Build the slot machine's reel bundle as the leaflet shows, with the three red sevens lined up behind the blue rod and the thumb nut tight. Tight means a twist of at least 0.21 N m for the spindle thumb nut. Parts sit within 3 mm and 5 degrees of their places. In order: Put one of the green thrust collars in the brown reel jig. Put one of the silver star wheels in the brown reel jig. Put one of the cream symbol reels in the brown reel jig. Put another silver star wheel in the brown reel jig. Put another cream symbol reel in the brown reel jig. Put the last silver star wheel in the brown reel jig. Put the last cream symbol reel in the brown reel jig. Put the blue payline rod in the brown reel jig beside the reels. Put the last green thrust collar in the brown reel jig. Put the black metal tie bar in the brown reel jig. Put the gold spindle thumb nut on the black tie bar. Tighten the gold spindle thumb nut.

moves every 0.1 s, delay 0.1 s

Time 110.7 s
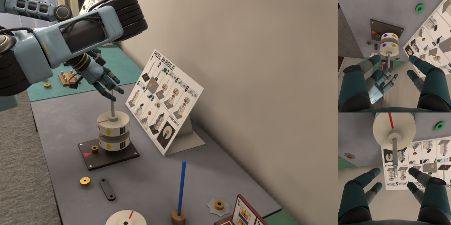C532 R461627479564574522469499595057t519463631i519536631m481537631r481463631e478551424 L432625517548574452571500570058t518537631i519463631m481463631r481537631e331570534

R500498498t500501500i500499500m500499500r500501500
R500495497t500504500i500495500m500495500r500505500
R500492495t500513498i500480497m500480497r500520497
R501486493t500505500i500493500m500493500r500507500
R502481490t500515497i500479495m500479495r500521495
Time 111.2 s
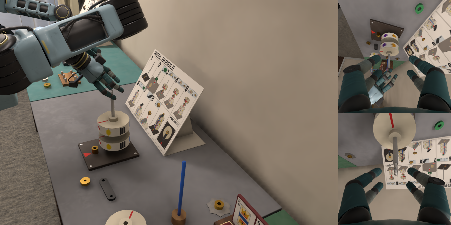C532 R461625478564574522469499595037t519472630i519525630m481525630r481475630e478550422 L432625517548573452571500570058t518537631i519463631m481463631r481537631e330570534

R509477485t500496501i500508501m500507501r500493501
R517478479500502500500
R529485472500506500500
R538493466500511499500m500507501r500493501e519493466
R544500463499513499500 L500499498
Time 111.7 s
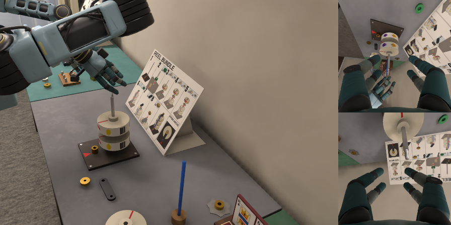C532 R468618470564574520472498596046t519468631i519531631m481530631r481470631e485545411 L432625517548573452571500570058t518537631i519463631m481463631r481537631e330570534

R547504463499514499500
R548509464499513500500
R548513465499513500500e514505462
R547517467499514499500
R546520469500516499500
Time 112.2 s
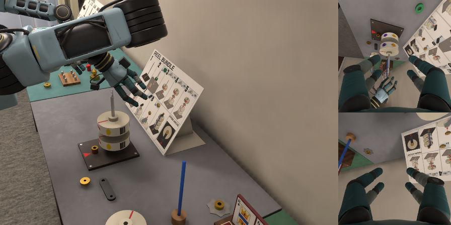C532 R488621454567574506491499600048t519468631i519532631m481532631r481468631e491546394 L432625517548573452571500570058t518537631i519463631m481463631r481537631e330570534

R545524472500518499500
R544527474500519500500e508524482
R545529475500520500500
R545530475500519500500e506529485
R545532475500519499500
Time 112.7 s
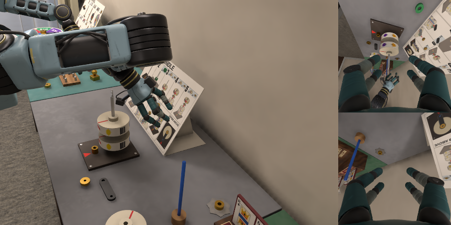C532 R507632442566574488519500598048t519468631i519532631m481532631r481468631e494555385 L432625517548574452571500570058t518537631i519463631m481463631r481537631e330570534

R545533476500519499500
R545533476500519499500
R543533477500519500500
R541532476500519500500
R539531475501517499500
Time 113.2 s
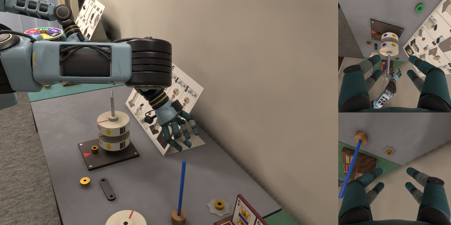C532 R526646431560574469546500589048t519468631i519532631m481532631r481468631e495565384 L432625517548574452571500570058t518537631i519463631m481463631r481537631e330570534

R538532473501514499500e499527499
R537535471501510499500
R536537470501509500500
R534537471500508500500
R531535473500508500500
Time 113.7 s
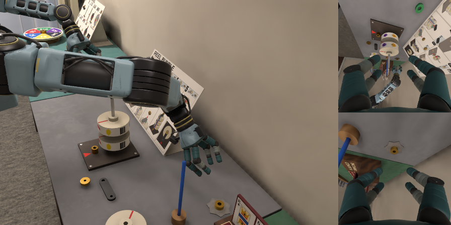C532 R544663417552574457564500577048t519468631i519532631m481532631r481468631e494576384 L432625516548574452571500570058t518537631i519463631m481463631r481537631e330571534

R527532476501507499500
R520525482501505499500
R513517488
R506508494501501500500
R502503497
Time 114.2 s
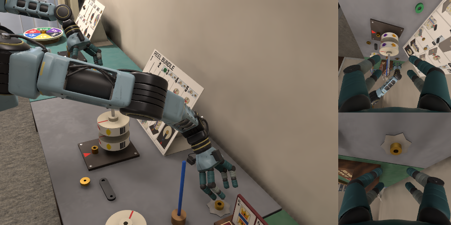C532 R552673409549574453569500572048t519468631i519532631m481532631r481468631e492583387 L432625517548574452571500570058t518537631i519463631m481463631r481537631e330571534

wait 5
R499499500
hold
hold
R499503500
R499506500
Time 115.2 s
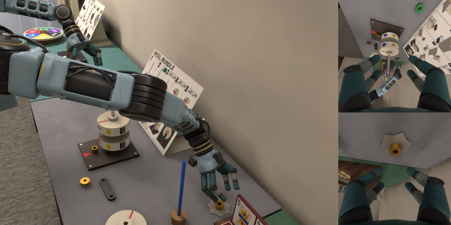C532 R553674409549574453569500572048t519468631i519532631m481532631r481468631e492584387 L432625517548574452571500570058t518537631i519463631m481463631r481537631e330571534

R499511501
R499514501
R499515502
R499515501
R499515501
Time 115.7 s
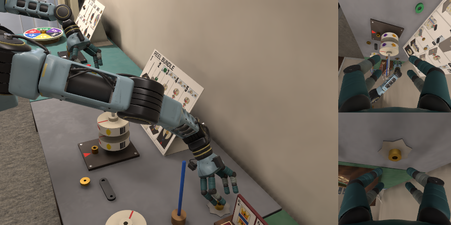C532 R553679410549574453569500572048t519468631i519532631m481532631r481468631e490589391 L432625517548574452571500570058t518537631i519463631m481463631r481537631e330571534

R499515500
R499513500
R499511500
R499508500
R499505500
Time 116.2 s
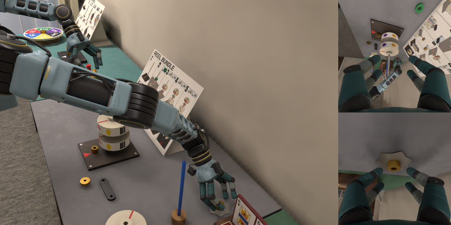C532 R553685410549574453569500572048t519468631i519532631m481532631r481468631e487594395 L432625517548574452571500570058t518537631i519463631m481463631r481537631e330571534

hold
hold
hold
R499500499t500506500i500494500m500494500r500506500
R498501498t500512500i500488500m500488500r500512500
R498501499t500512500
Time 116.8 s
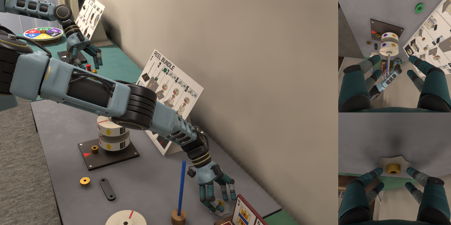C532 R553687410549574453569500572040t518472631i519529631m481528631r481472631e486595395 L432625517548574452571500570058t518537631i519463631m481463631r481537631e330571534

Rt500511500i500488500m500489500r500511500
R499501499t500505499i500491498m500491498r500509498
Rt500510496i500484494m500484494r500516494
Rt500516493i500477490m500479490r500521490
hold
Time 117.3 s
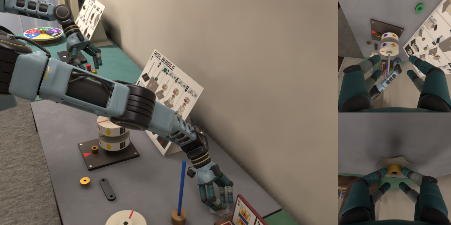C532 R553687410549574453569500572024t518479631i519520630m481512628r481488628e486595395 L432625517548574452571500570058t518537631i519463631m481463631r481537631e330571534

Rt500518493i500476490m500487494r500513494
Rm500490496r500510496
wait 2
R499498499
R498496500
R498492500
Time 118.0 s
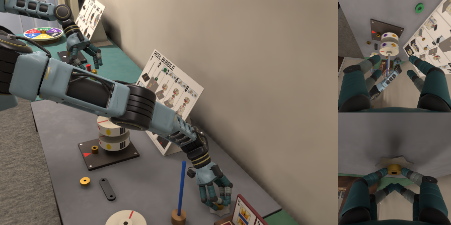C532 R553687410549574454569499572023t518480630i519519630m481506626r481494626e486595395 L432625517548574452571500570058t518537631i519463631m481463631r481537631e330571534

R498488500t501512497i500483494m500497499r500503499e504490499
R498484500t501507499i500489497m500503502r500497502
R497480501
R494475503t500509498i500485495m500500499r500500499
R490470507t499511497i500482494m500496498r500504498
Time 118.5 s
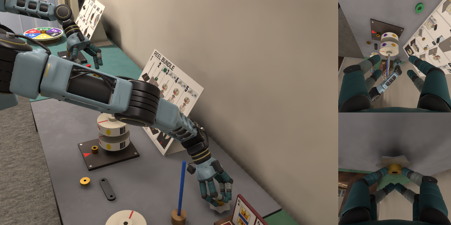C532 R552681411549574454569499572024t519480631i519521631m481508628r481492628e489588392 L432625517548574452571500570058t518537631i519463631m481463631r481537631e330570534

R483464513500497500500t499512496i500481493m500494497r500506497
R475459520500493500500t500513495i500479492m500494497r500506497
R468455525500491500500t500514495i500477491m500493497r500507497e509469488
R464454527499490500500i500477490m500492496r500508496
R463454528499491500500m500493496r500507496
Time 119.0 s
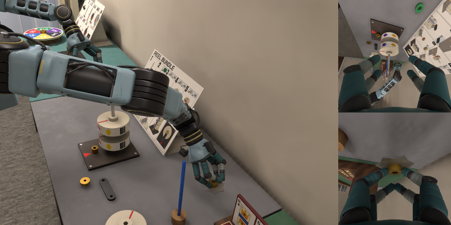C532 R544665419553574458563499578023t519481631i519521631m481506626r481494626e494576385 L432625516547574452571500570058t518537631i519463631m481463631r481537631e330570534

R463457529499492500500m500493497r500507497
R465460526499489500500i500477491m500494497
R467464524499485500500e502479499
R467466522500481500500
R466467521500479500500
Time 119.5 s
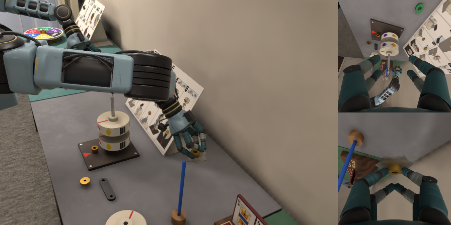C532 R529647432560574468548499588023t519481631i519520631m481506626r481494627e495567383 L432625517547574452571500570058t518537631i519463631m481463631r481537631e330571534

R464465521500479500500t500513495i500478491r500506497
R462465522499479500500
R461464523499479500500
R460463523499479500500
R460464522500479500500e498482505
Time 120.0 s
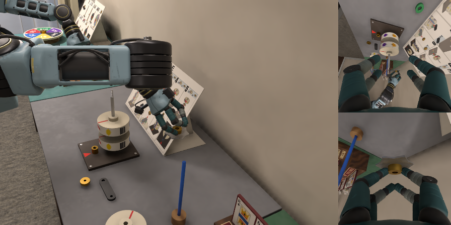C532 R514633442567574488518499598023t519481630i519520631m481506626r481494627e494560381 L432625517548574452571500570058t518537631i519463631m481463631r481537631e330571534

R460466521500479500500
R460470522500479500500
R461473523500479500500
R461476524500480500500
R459478525500481500500
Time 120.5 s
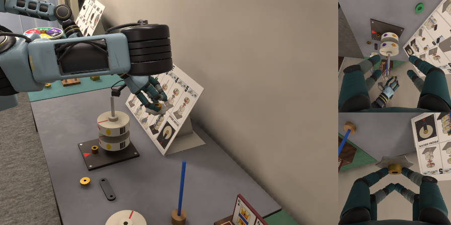C532 R496618454567573512484499599023t519481630i519520631m481506626r481494627e494553384 L432625517548574452571500570058t518537631i519463631m481463631r481537631e330571534

R455485528500482500500e494489529
R451492530500483500500
R449500532500483501500i500477491m500493497
R449505532500483501500
R453507530500484501500
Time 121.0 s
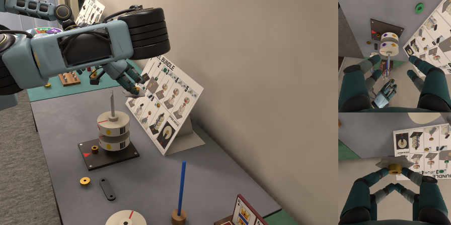C532 R478615467562574526461500592023t519481630i519520631m481506626r481494627e491551400 L432625517548574452571500570058t518537631i519463631m481463631r481537631e330570534

R458507527500486500500e486503536
R466506521501488500500
R474505516501491500500
R482503510500494501500
R489501506500496501500
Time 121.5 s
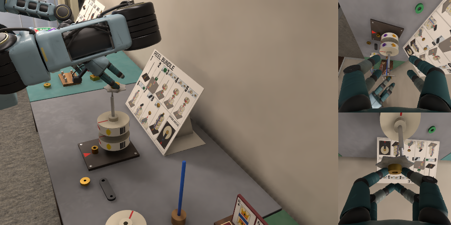C532 R462618479557573537445500583023t519481630i519520631m481506627r481494627e486552412 L432625517548574452571500570058t518537631i519463631m481463631r481537631e330570534

R495500502
hold
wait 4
R500499498
hold
hold
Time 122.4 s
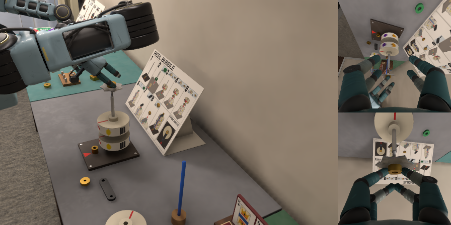C532 R460618480555574538443500582023t519481630i519520631m481506627r481494627e486553413 L432625517548574452571500570058t518537631i519463631m481463631r481537631e330570534

R500501497501499500500
R500502497501498499500
R500504497502496499500
R500506497502495499500
R501509497t500512496i501477490m500494497
R500512497501497500500
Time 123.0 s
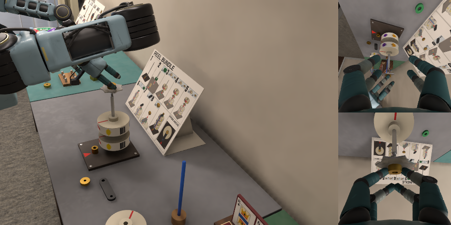C532 R460620479554572543439499580023t519481630i519520631m481506627r481494627e486554411 L432625517548573452571500570058t518537631i519463631m481463631r481537631e330570534

R500514497
R499514498
R499512498
R499510499e498503504
R500508499
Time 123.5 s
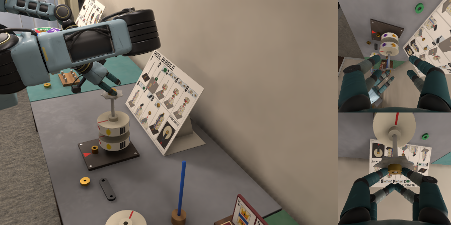C532 R460626479554572544438498578023t519481631i519520631m481506627r481494627e486557412 L432625517548574452571500570058t518537631i519463631m481463631r481537631e330570534

R500506498
R500505498i501478491
R500505498i501478491
R500505498
R501504498
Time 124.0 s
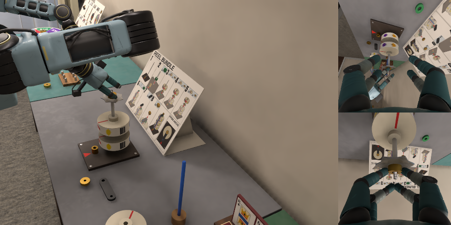C532 R460629479553572544438498578023t519481631i519520631m481506627r481494627e486558413 L432625517548573452571500570058t518537631i519463631m481463631r481537631e330570534

Ri501478491
Ri501478491
Ri501478491
Ri501478491
Ri501478491
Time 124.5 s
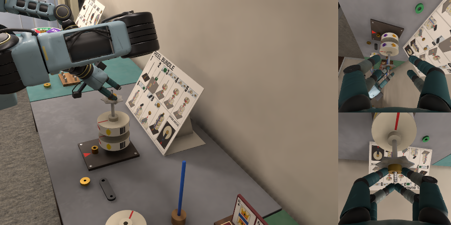C532 R460630479553572544438498578023t519481631i519520631m481506627r481494627e486558413 L432625517548573452571500570058t518537631i519463631m481463631r481537631e330570534

Ri501478491
R500501498i501478490
R500502499i502478490
R500505499i502478490
R500508499i502478491
R500511498500499500500i502477491
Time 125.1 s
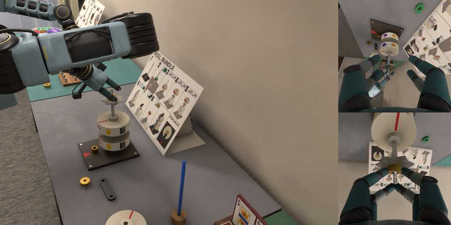C532 R460631479553572544438498578023t519481631i519520630m481506627r481494627e486559414 L432625517548574452571500570058t518537631i519463631m481463631r481537631e330570534

R500514498i502477490
R500517498i502477490
R501521498500499500500i502477490
R501523499i502477490
R501521499i502477490
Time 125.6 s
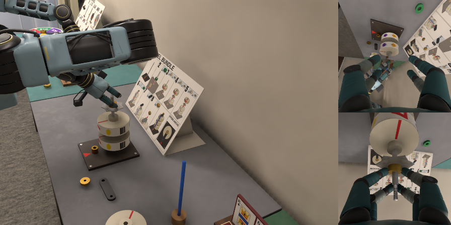C532 R460639479553572544437498578023t519481631i519520630m481506627r481494627e486564415 L432625517548574452571500570058t518537631i519463631m481463631r481537631e330570534

R500518499i502477490e497509505
R500514499i502477490
R500511498i502477490
R500508498i502477490m500493496
R501507498i502477490
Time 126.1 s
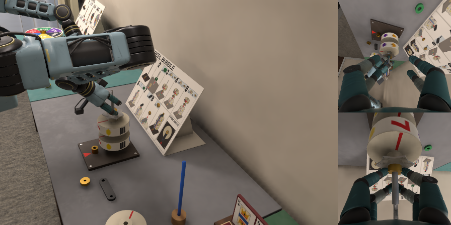C532 R460646479553572545437498578023t519481631i519520630m481506626r481494627e485567416 L432625517548574452571500570058t518537631i519463631m481463631r481537631e330571534

R501505498i502477490
R501503499i502477490
Ri502476490r500507497
Rt500513496i502476490
Ri502476490r500507496
Ri502476490
